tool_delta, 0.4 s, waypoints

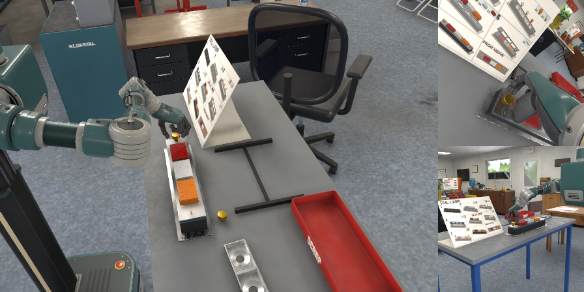R -192 735 1012, 0 100 1, 98 0 19, 39, tips 15 20 124, 24 73 126, 6 73 125, -10 41 66, -22 39 59. Base. Camera 828, -3 62 79, 100 5 0

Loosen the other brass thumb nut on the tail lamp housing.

R501500501499499609499t501500500i499500500m500500500r500500500l500500499 B500500500
